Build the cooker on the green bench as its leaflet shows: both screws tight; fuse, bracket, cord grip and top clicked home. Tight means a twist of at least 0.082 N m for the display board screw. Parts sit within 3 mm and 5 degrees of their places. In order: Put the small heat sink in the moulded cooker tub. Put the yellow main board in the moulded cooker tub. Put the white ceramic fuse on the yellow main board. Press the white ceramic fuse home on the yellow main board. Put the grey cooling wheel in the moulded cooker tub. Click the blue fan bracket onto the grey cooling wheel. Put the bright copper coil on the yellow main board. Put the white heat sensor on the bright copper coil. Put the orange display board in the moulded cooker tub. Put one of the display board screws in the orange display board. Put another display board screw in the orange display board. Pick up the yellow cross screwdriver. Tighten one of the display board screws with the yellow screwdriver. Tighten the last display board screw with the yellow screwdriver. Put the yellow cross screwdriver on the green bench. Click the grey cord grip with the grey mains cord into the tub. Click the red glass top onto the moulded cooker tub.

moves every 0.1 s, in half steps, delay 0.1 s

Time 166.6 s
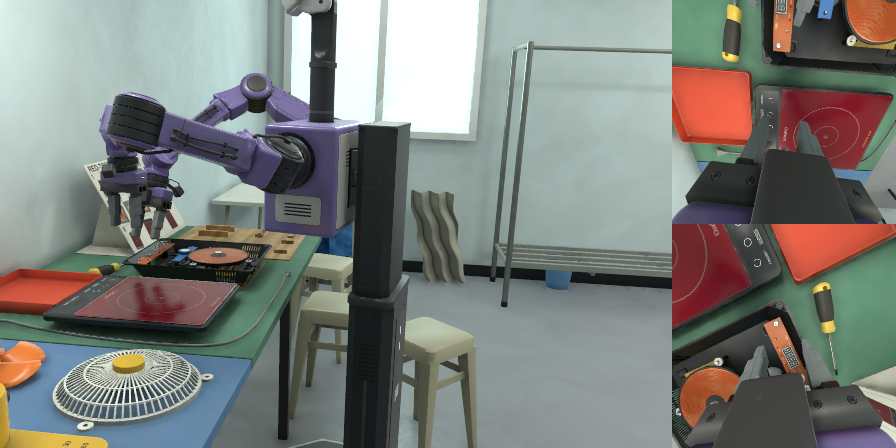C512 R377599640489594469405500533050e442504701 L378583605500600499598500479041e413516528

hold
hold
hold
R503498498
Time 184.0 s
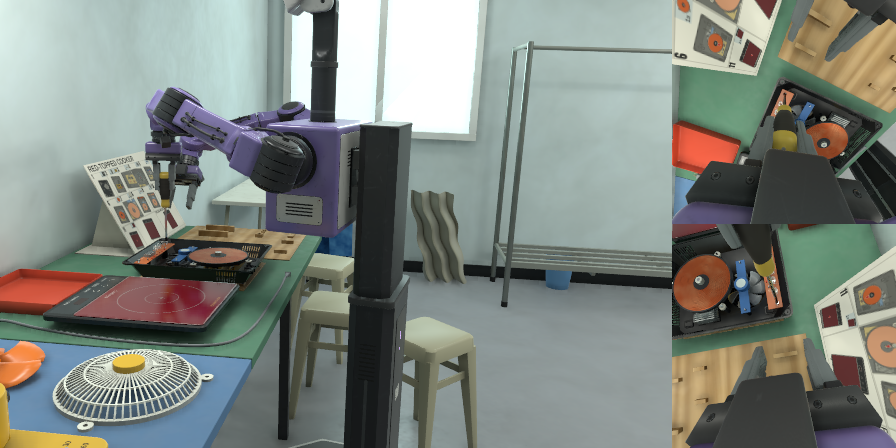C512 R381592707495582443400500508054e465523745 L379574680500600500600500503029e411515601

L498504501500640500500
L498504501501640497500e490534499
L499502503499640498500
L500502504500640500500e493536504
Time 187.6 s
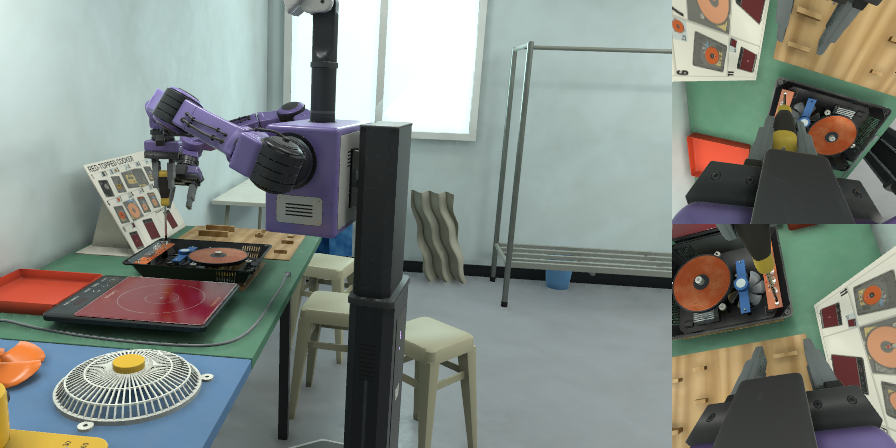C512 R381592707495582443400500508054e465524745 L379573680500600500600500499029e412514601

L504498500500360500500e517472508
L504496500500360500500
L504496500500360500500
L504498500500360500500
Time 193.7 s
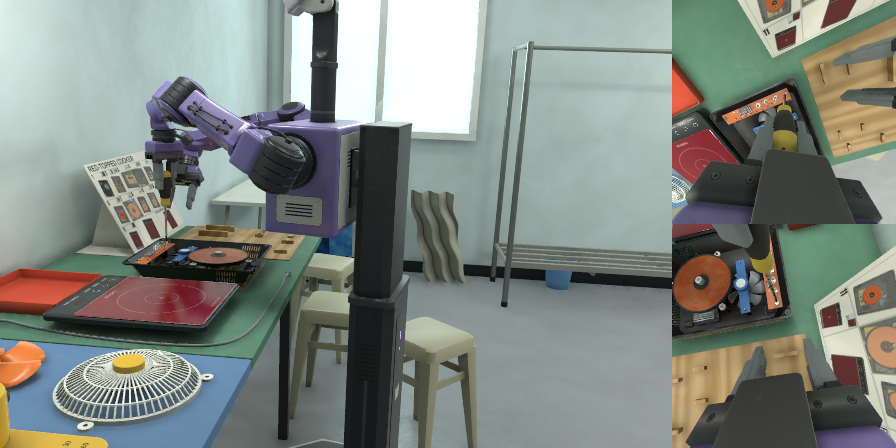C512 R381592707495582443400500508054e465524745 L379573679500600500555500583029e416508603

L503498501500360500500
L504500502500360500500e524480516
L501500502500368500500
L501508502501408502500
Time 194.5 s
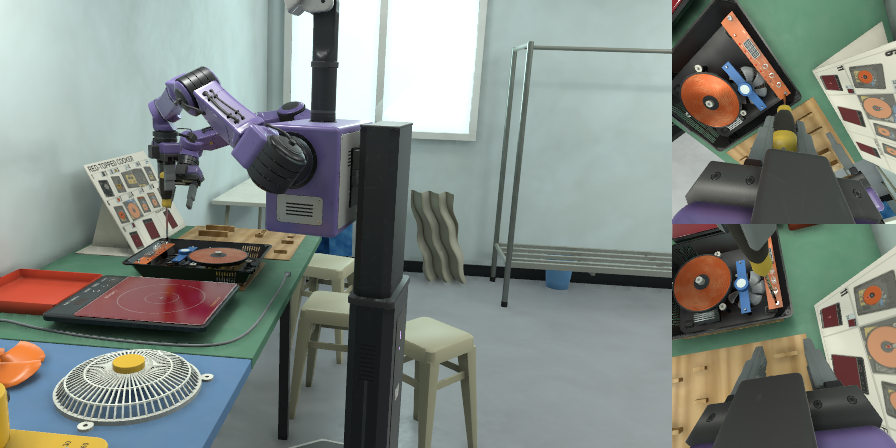C512 R381592707495582443400500508054e465523745 L381574678500600500443500582029e422503607

L496508498499640498500e470528481
L496508498499642498500e472528482
L496508498500644500500e473528484
L494508499502644499500e473530486
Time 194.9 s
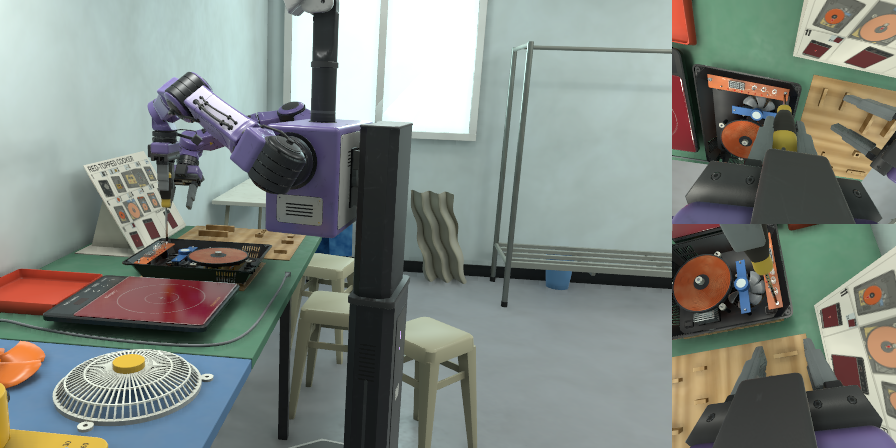C512 R381592707495582443400500508054e465524745 L380574678500600499510501600029e417507604

L493510500501644497500e475532487
L494510501501642497500e478534490
L497510502502642499500e478534490
L498510504502644499500e480536491
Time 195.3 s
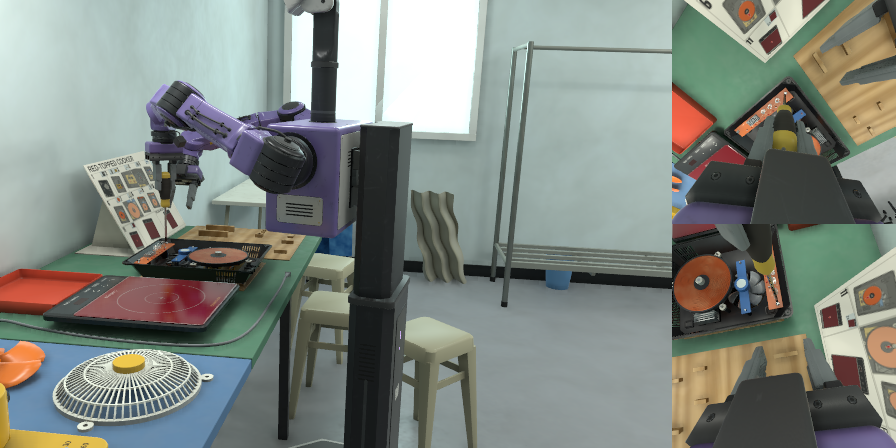C512 R381592707495582443400500508054e465523745 L379574679499600499589501546029e413512602

L499510503501644497500e482536494
L499510503501644497500e483536496
L499510503501642497500e484538493
L499510503501642497500e486540500
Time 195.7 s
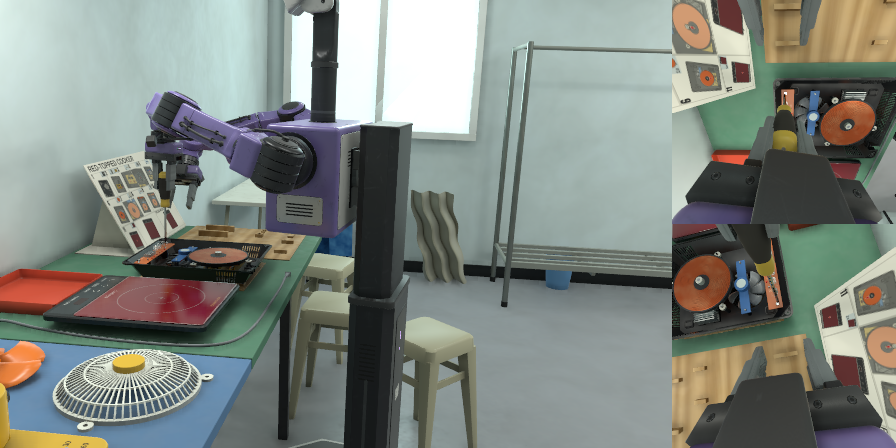C512 R381592707495582443400500508054e465524745 L380574680499600500592501461029e411517601

L502510503500642496500e491536501
L502510503498644497500e493536504
L504510502498644497500e493538504
L504510502498644497500e495538503
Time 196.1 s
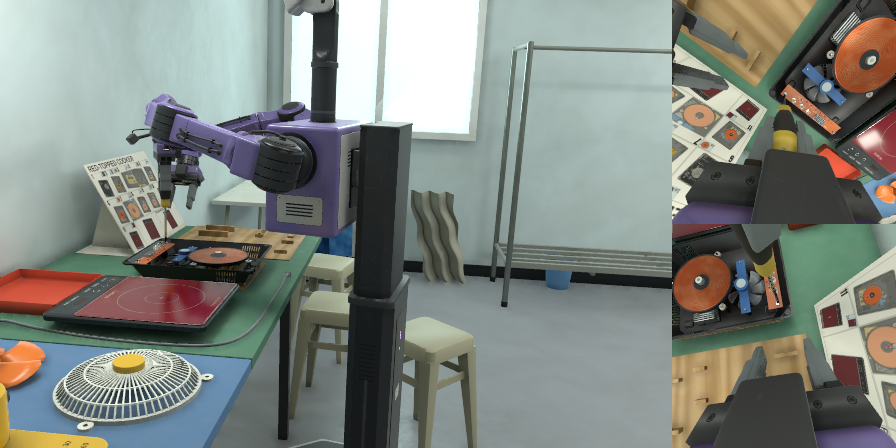C512 R381592707495582443400500508054e465524745 L380574680498600500529501404029e409523601

L503510501500642496500e494536501
L504510500500642496500e495532503
L503510498498642497500e496536505
L503510498498644497500e498536504
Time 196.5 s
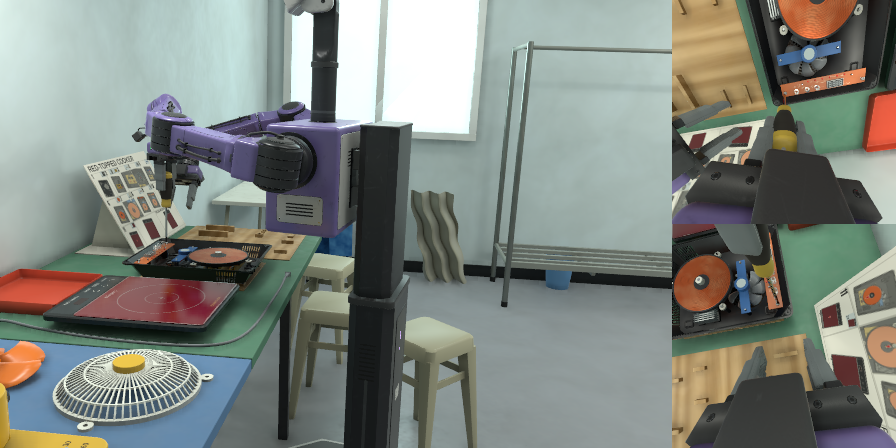C512 R381592707495582443400500508054e465524745 L381574680499600501444500417029e408528601

L503510498498636497500e499538506
L502510496498594497500e499524506
L501510497
hold
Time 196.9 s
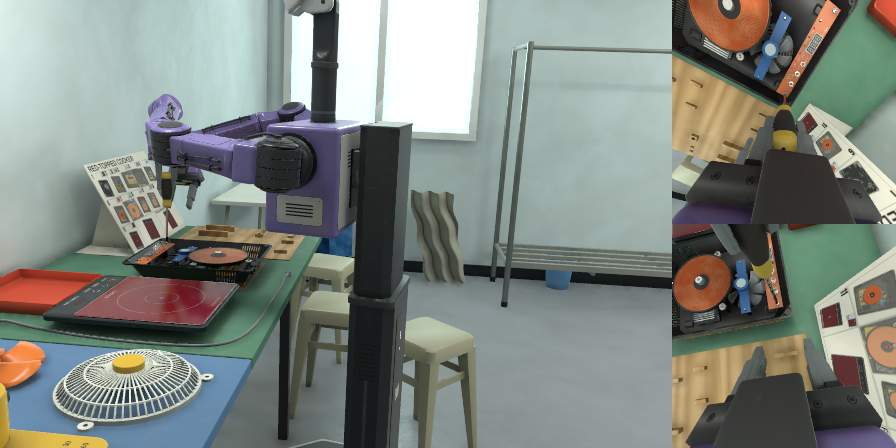C512 R381592707495582443400500508054e465524745 L381574679499600500402499481029e408533601

L499510498499504498500
hold
hold
L499504498
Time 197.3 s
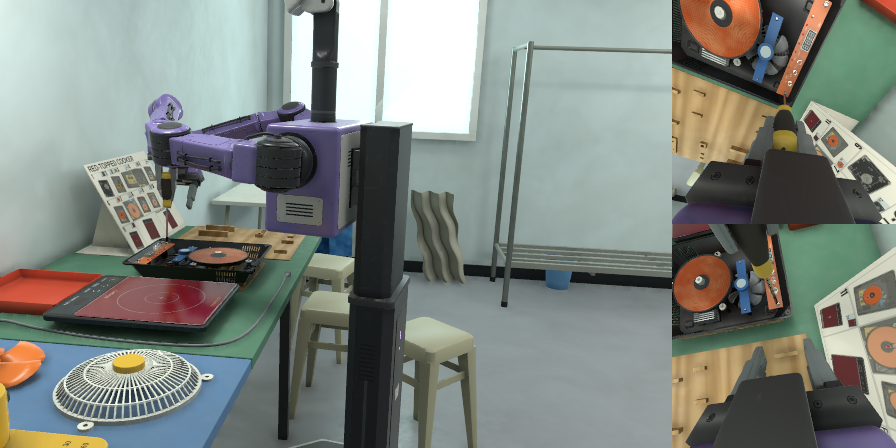C512 R381592707495582443400500508054e465524745 L381574679499600501401499487029e407533601

L497498499498494497500
L497496499499454498500
L497494499499406498500e504478502
L497496499500374500500
L497498499500362500500
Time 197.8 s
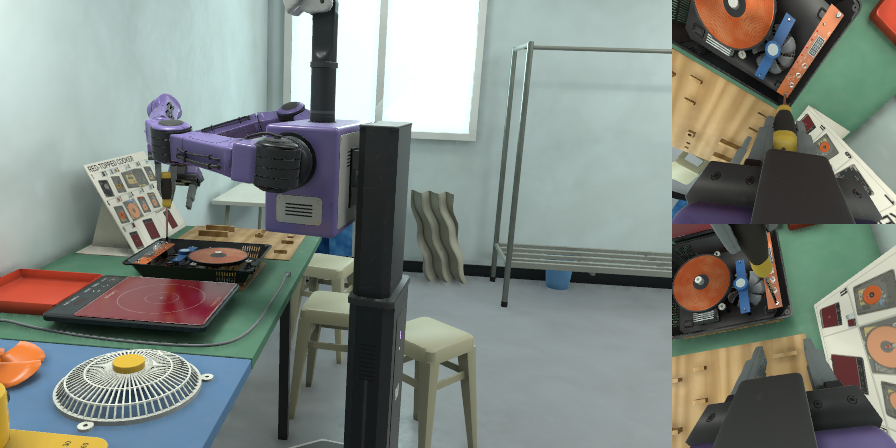C512 R381592707495582443400500508054e465524745 L381574679500600500404500471029e408531602

L496498498501360502500e501474497
L496498498501360502500
L495498496500360500500
L498498497500360500500e506472501
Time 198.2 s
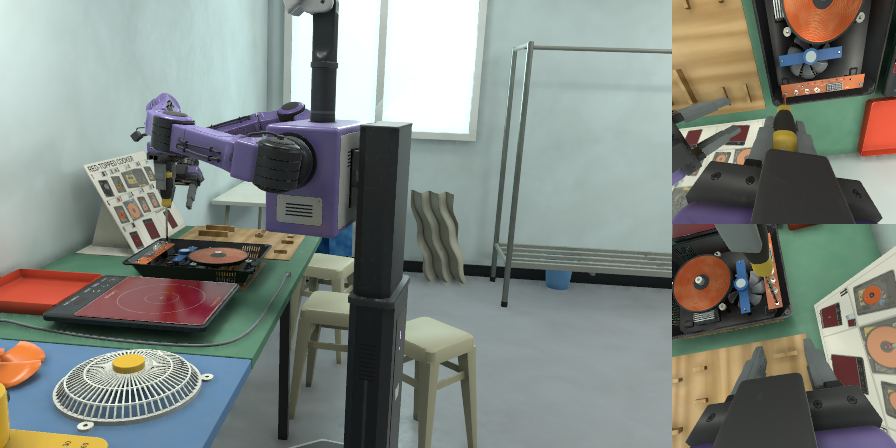C512 R381592707495582443400500508054e465524745 L381573680500600500469500405029e408526601

L499498498500360500500
L500498500500360500500
L501500497500360500500e510470501
L500500496500360500500
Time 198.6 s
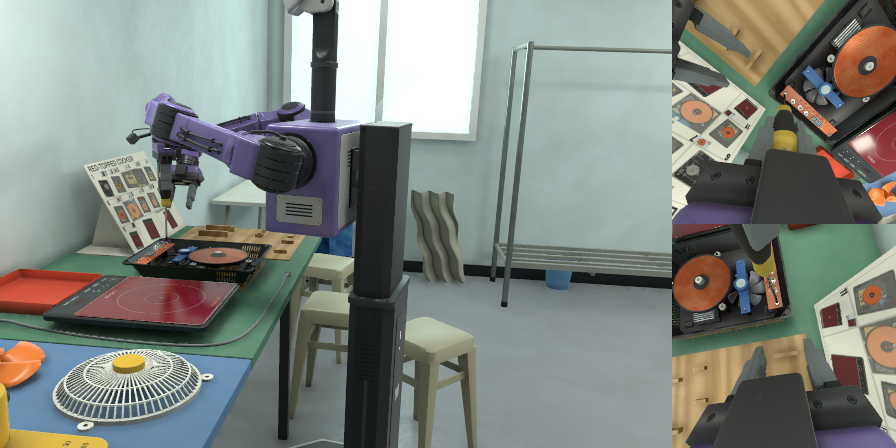C512 R381592707495582443400500508054e465524745 L380573680500600500544500410029e410521601

L501500494500360500500e509474499
L502498496500360500500
L503498498500360500500
L503498498500360500500e515470505
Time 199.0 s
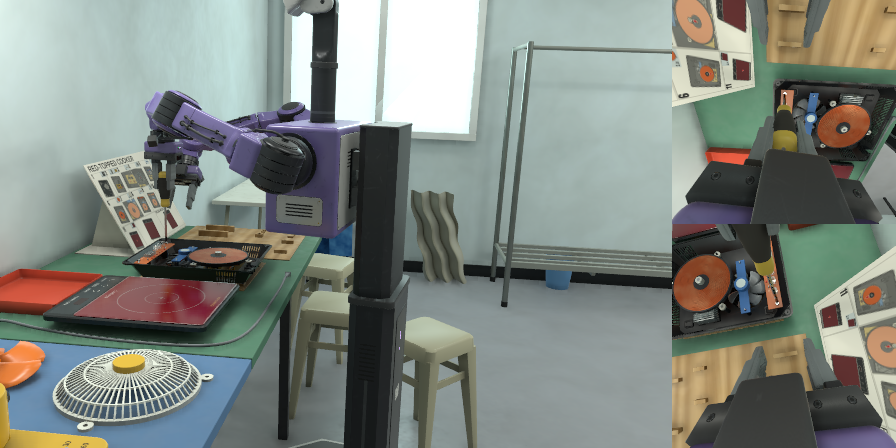C512 R381592707495582443400500508054e465524745 L379573680500600500599500488029e412515601

L503498498500360500500
L503498498500360500500
L504498500500360500500e520474509
L504498500500362500500
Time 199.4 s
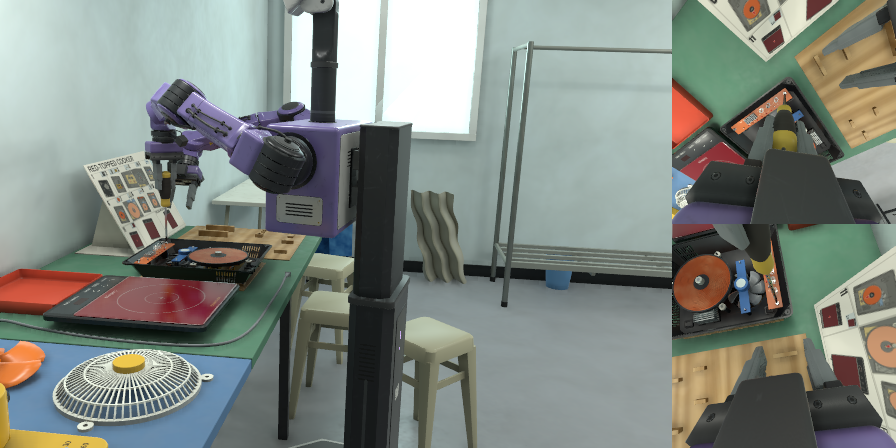C512 R381592707495582443400500508054e465524745 L379573679500600499572500569029e415510602

L504500502500362500500
L501500502500360500500e524480516
L501498502501360502500
L501498502501368502500
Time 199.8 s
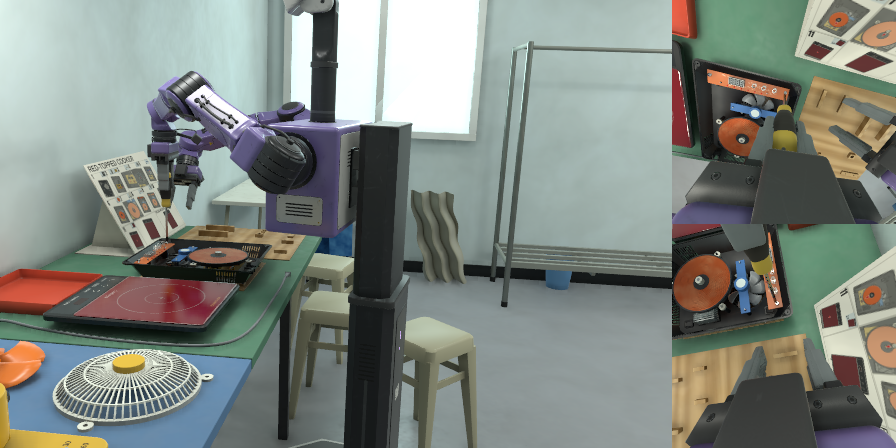C512 R381592707495582443400500508054e465524745 L380573678501600499493501600029e419505605

L501504502500410500500
L503510501500464500500
L500510500500536500500e489510493
L499506498500594500500e478516483
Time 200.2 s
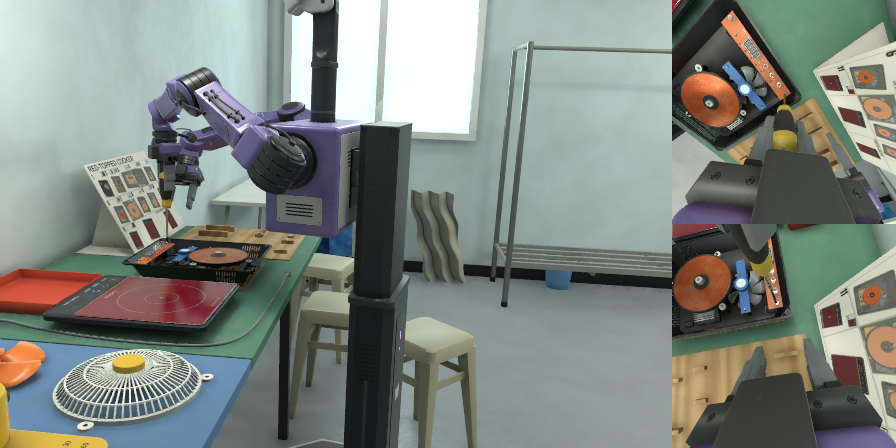C512 R381592707495582443400500508054e465524745 L380574678500600500437500578029e422503608

L498506497500628500500
L495506496499640498500
L495506496499642498500
L498504497499642498500e471530483
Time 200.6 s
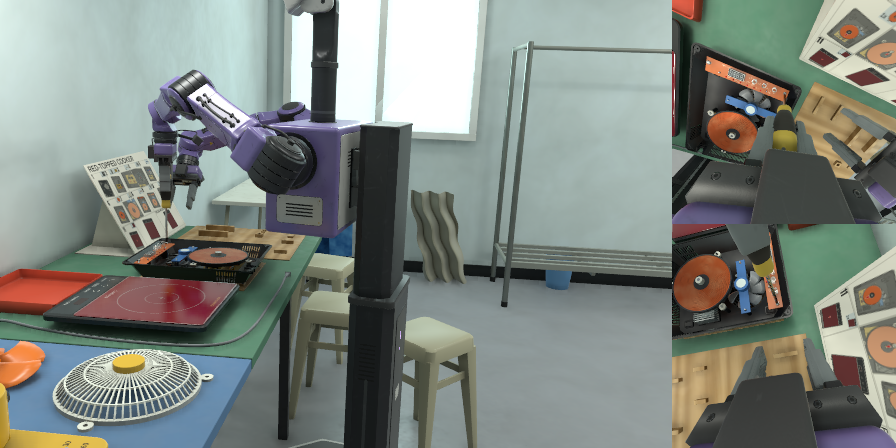C512 R381592707495582443400500508054e465524745 L380574678499600500499500600029e419505605

L498504497499642498500
L498502497499642498500
L496502498499640498500e478534490
L496502500499640498500
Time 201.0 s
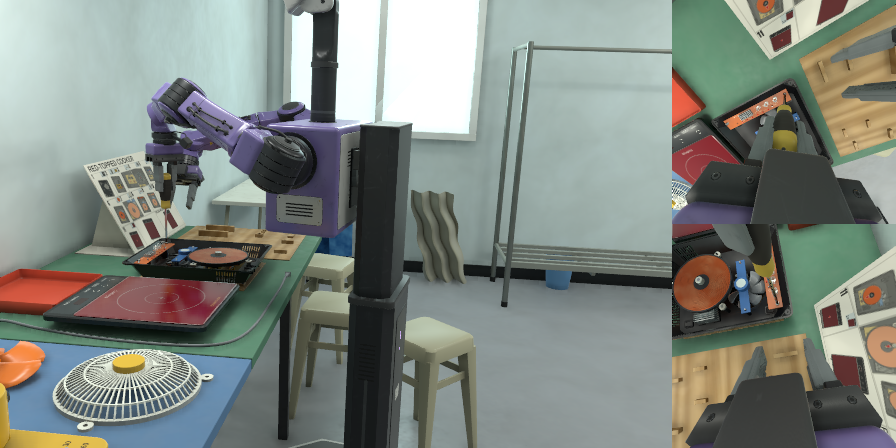C512 R381592707495582443400500508054e465524745 L379575679499600500577500564029e414510602

L496502500499640498500
L498502501500642500500e485532495
L498502501500640500500
L498502501500640500500
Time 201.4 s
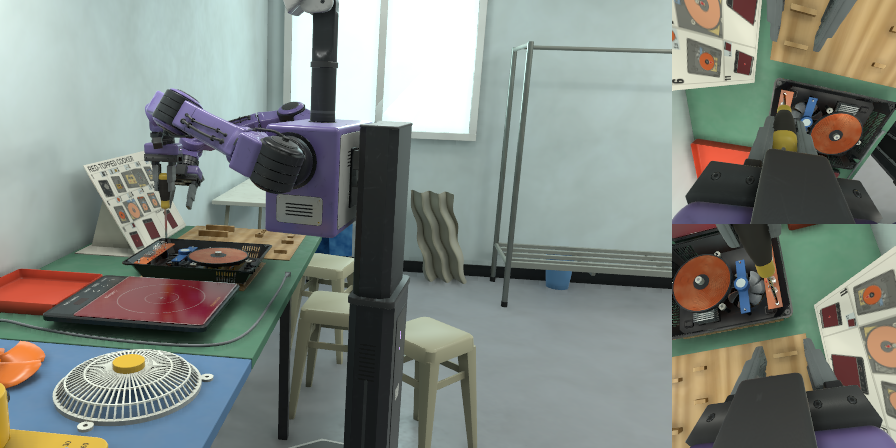C512 R381592707495582443400500508054e465524745 L380575680500600500598500481029e411516601

L498502501500640500500e488532496
L499502503500640500500
L502502503500640500500e491536501
L502502503500640500500
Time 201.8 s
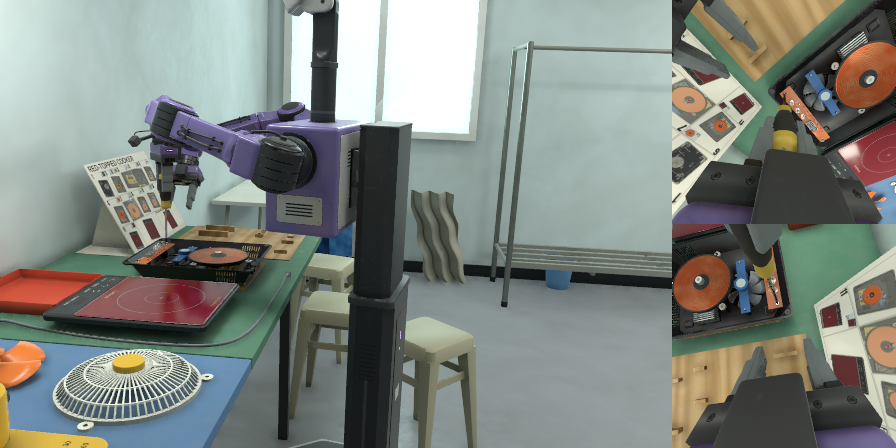C512 R381592707495582443400500508054e465524745 L380575680500600500548500412029e409521601

L502502503502640499500
L501504502502640499500e492534498
L503504501502640499500
L504502500502640499500
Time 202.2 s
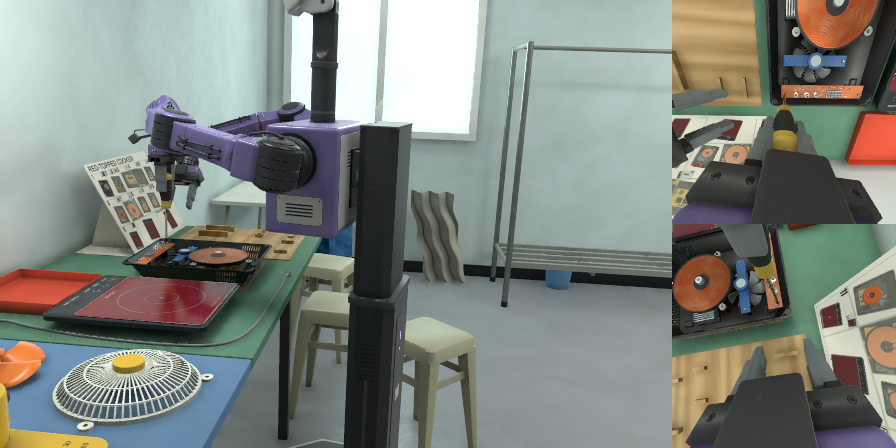C512 R381592707495582443400500508054e465524745 L381575679499600499463499407029e408526601

L504502500501640497500e496534498
L504502500499634498500
L504502500499592498500
L502502499501546497500
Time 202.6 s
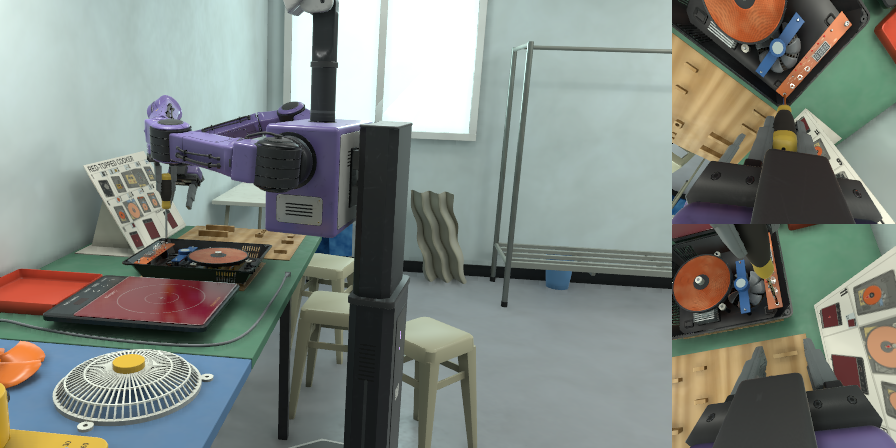C512 R381592707495582443400500508054e465523745 L381575679499600500405499469029e407532601

L502502499
hold
hold
L503496501
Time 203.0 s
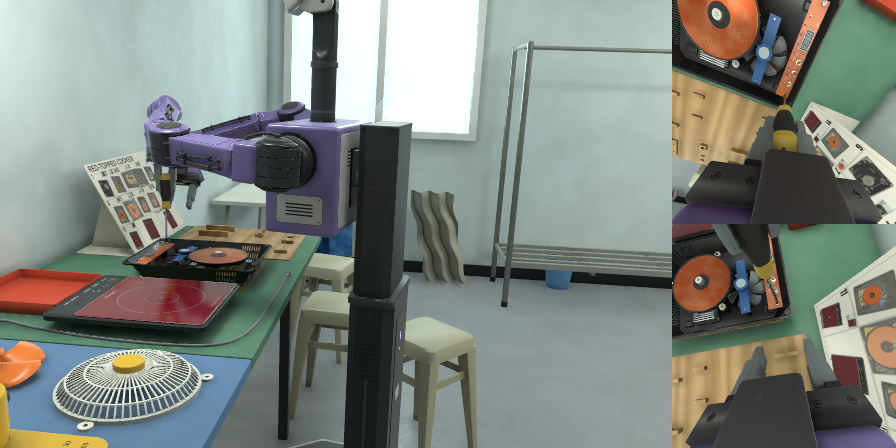C512 R381592707495582443400500508054e465523745 L381575678499600500401499488029e407533601

L503490501499490498500
L501488502499450498500e506488506
L501490502502404499500e502478503
L498496501500372500500e503478498
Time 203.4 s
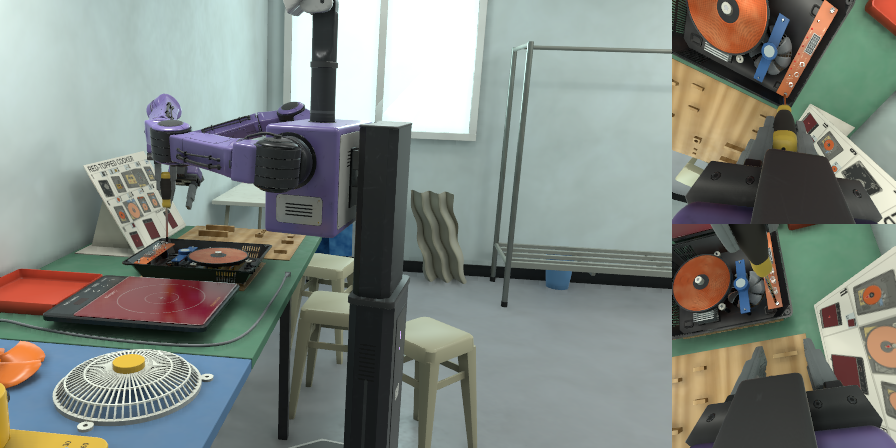C512 R381592707495582443400500508054e465524745 L381574679500600500404500471029e408532601

L496498498500362500500
L496500498500360500500
L496498498500360500500e503470498
L497498499500360500500
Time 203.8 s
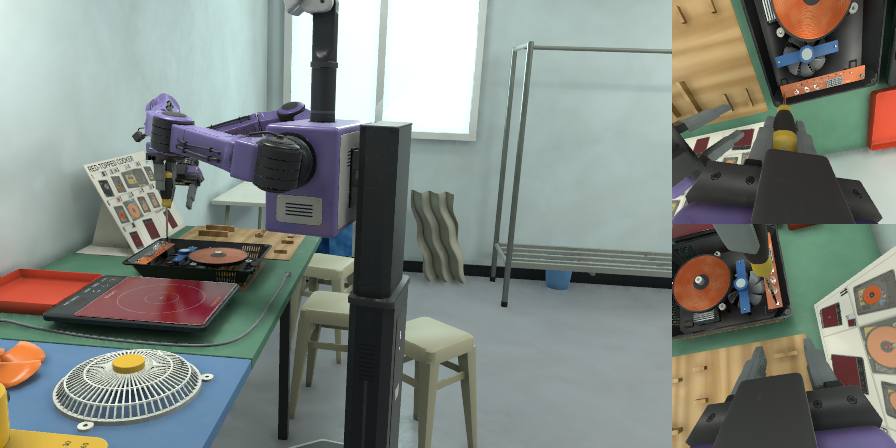C512 R381592707495582443400500508054e465524745 L381574679500600500459500409029e408527601

L498498497498360501500
L498498497498360501500e507472500
L500498496500360500500
L500498496500360500500
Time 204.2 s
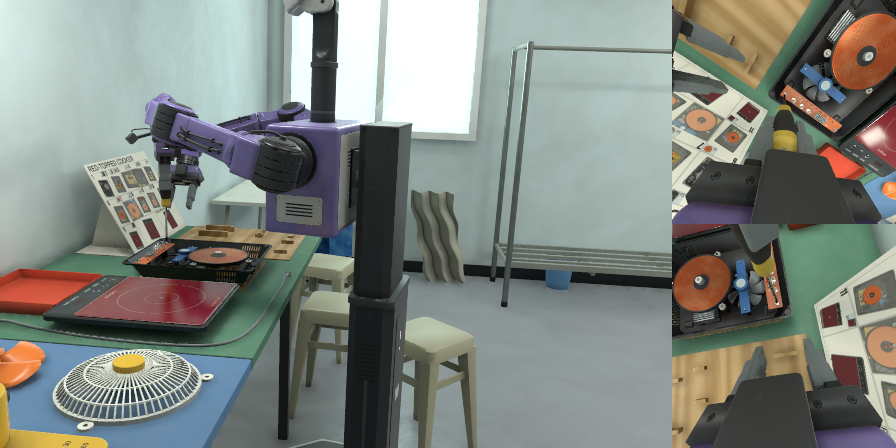C512 R381592707495582443400500508054e465524745 L380573680500600500545500411029e409521601

L500498496500360500500e510472501
L501498497500362500500
L502500499500362500500
L502498496500360500500e514468503
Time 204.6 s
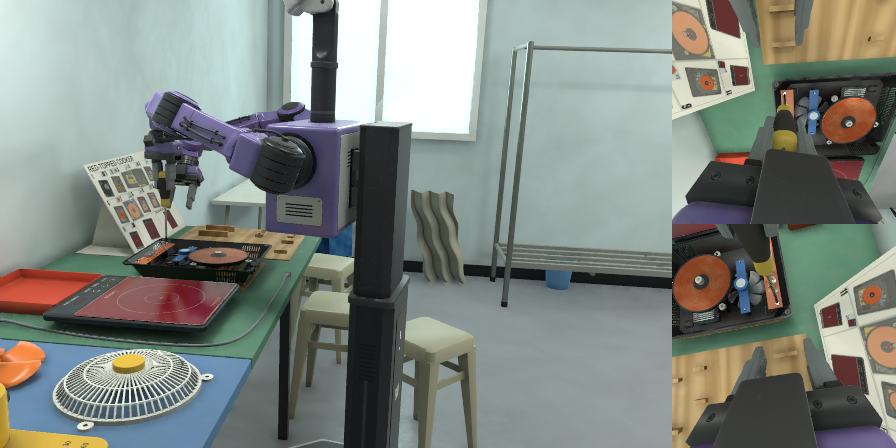C512 R381592707495582443400500508054e465524745 L380573680500600500597500477029e411516601

L503498498500360500500
L503498498500360500500
L502500499500360500500e518476510
L502500499500360500500
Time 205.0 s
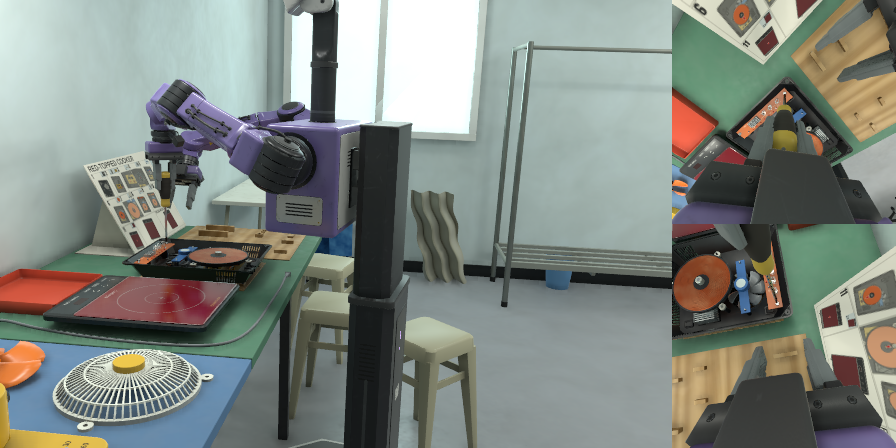C512 R381592707495582443400500508054e465524745 L379573679500600500586500551029e414510602

L504500500500360500500
L504498500500360500500e523476514
L503498501500360500500
L502500503500360500500
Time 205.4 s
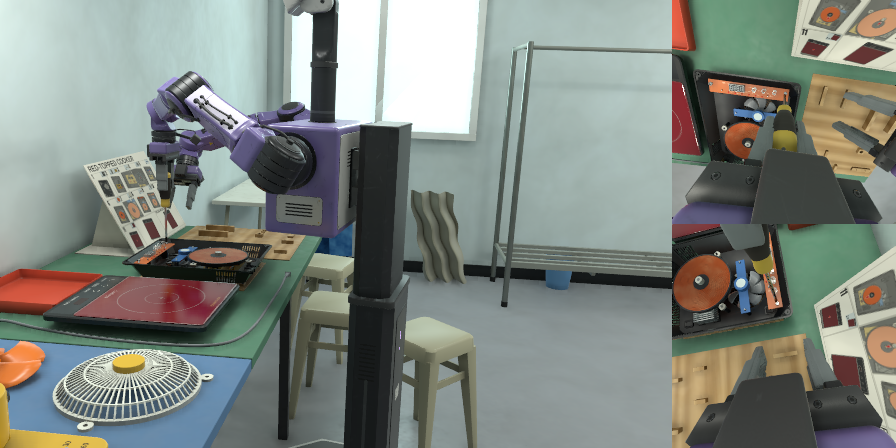C512 R381592707495582443400500508054e465524745 L380573678500600500504500600029e418506604

L499500503500368500500e522486517
L501506502501410502500
L502510499501456502500
L501510497
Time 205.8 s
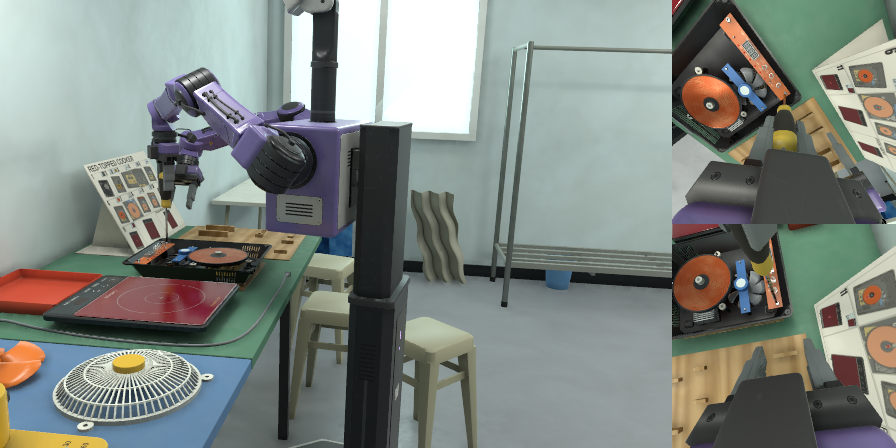C512 R381592707495582443400500508054e465523745 L380574678500600500438500578029e422503607

hold
hold
hold
L501504497499524498500
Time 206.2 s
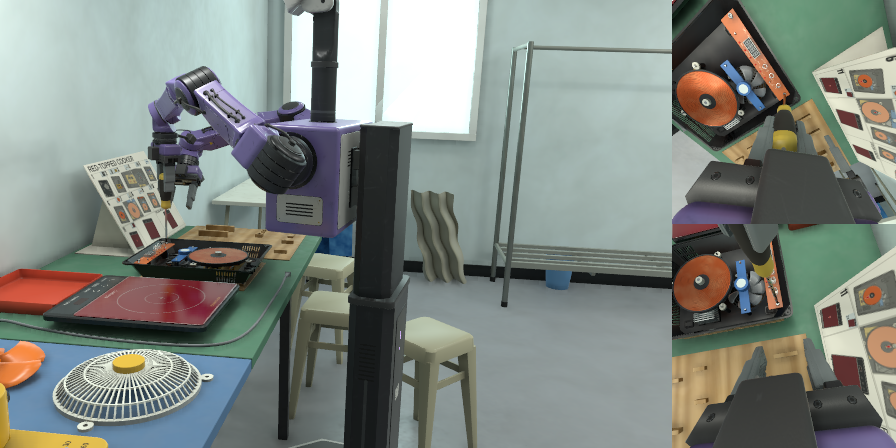C512 R381592707495582443400500508054e465523745 L380575678499600501435499576029e422503607

L501504497499546498500
L501504497499562498500
L501504497497566499500
L501504497497566499500
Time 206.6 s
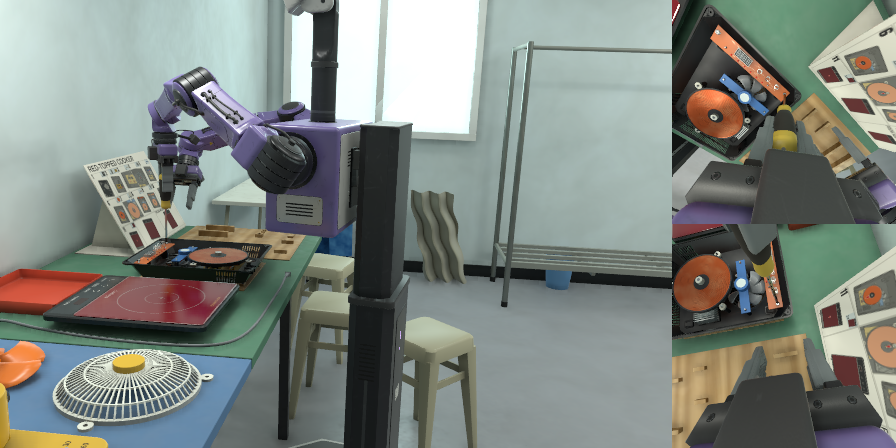C512 R381592707495582443400500508054e465524745 L380575678499600501458499591029e421503606

L499506498497566499500e483518492
L499504498499566498500
L498502497499566498500
L498502497499566498500
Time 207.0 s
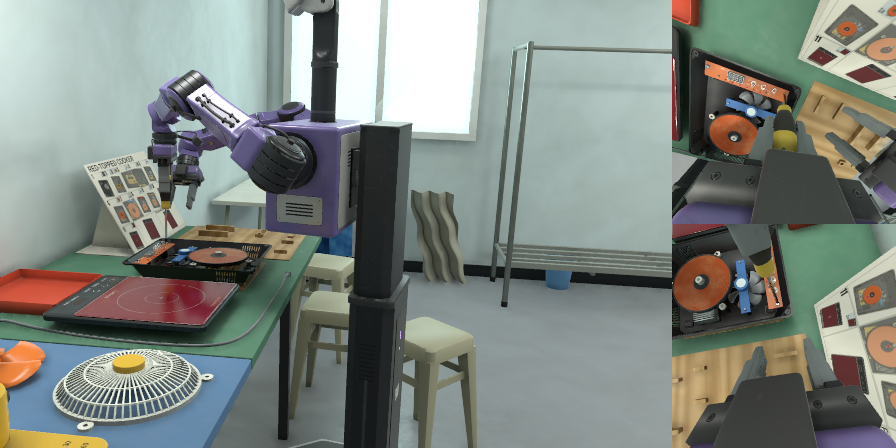C512 R381592707495582443400500508054e465524745 L380575678499600500497500600029e419505605

L499502498499566498500
L499502498497566499500
L499502498498566501500
L499502498500566500500e486516492
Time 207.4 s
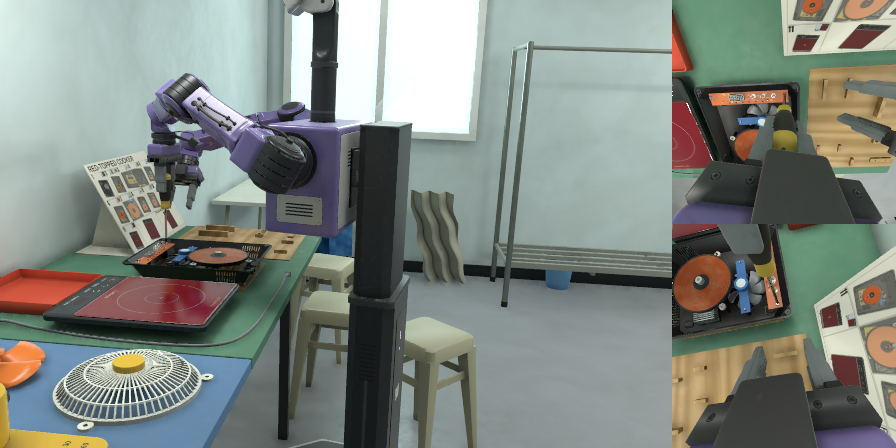C512 R381592707495582443400500508054e465524745 L379575679500600500533500595029e417507604

L498502497500564500500
L498502497499564498500
L497502499499564498500
L498502501498566501500
